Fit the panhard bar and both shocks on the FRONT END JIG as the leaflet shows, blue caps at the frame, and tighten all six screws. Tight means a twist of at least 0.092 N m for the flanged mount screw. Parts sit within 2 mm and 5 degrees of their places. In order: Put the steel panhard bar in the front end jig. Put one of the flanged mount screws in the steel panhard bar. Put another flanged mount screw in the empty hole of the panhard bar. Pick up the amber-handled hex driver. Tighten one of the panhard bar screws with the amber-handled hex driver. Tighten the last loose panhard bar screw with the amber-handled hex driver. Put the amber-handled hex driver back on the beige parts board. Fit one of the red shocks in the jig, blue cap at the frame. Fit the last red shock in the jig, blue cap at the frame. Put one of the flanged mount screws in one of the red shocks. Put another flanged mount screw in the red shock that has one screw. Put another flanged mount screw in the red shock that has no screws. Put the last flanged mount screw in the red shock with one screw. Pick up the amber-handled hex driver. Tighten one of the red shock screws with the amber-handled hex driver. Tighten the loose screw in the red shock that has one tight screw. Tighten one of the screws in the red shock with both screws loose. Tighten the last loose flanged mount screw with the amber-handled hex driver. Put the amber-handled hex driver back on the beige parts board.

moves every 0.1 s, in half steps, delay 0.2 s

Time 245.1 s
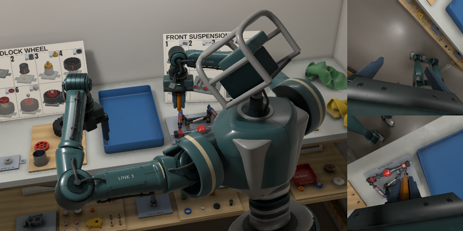C536 R496769640501600497400501499020e571727648 L430730535496600499577504564110e435709469

R502474513500458500500
R499484521500432500500
R500488528500414500500
R499490532500402500500
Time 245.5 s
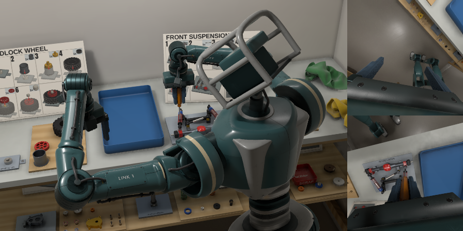C536 R497765642502600497404501473020e571725648 L430730535496600499577504564110e435709469

R501494533500394500500
R501496533502390501500
R501496533502390501500
R503496534500392500500
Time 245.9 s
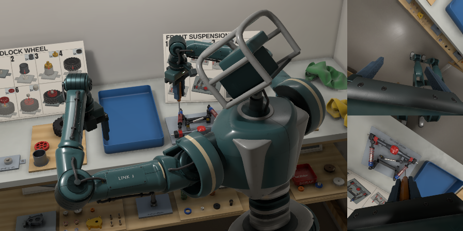C536 R498763649503600499449501414020e571723648 L430730535496600499577504564110e435709469

R502498532500392500500
R502500532500390500500
R501500533500390500500
R499502532500392500500
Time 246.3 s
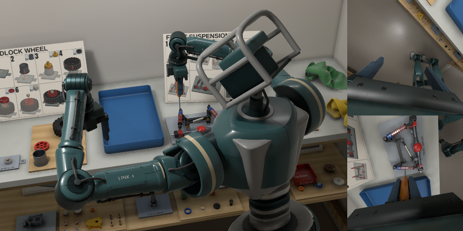C536 R500763658503600501529501404020e571722648 L430730535496600499577504564110e435709469

R499502532502392501500
R502504532502400501500
R504506528500410500500
R503508523500426500500
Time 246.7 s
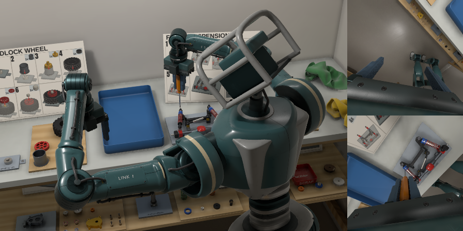C536 R500763666500600503589501455020e570721648 L430730535496600499577504564110e435709469

R501512514500444500500
R500516507500470500500
R501518503500490500500
hold
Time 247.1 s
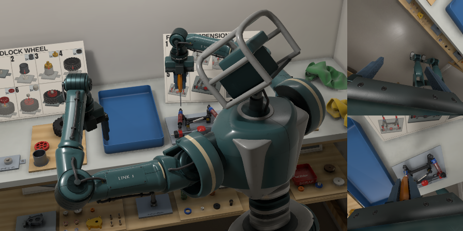C536 R499765671499600503600501503020e569721647 L430730535496600499577504564110e435709469

R500504500
hold
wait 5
R497500501
R497506501
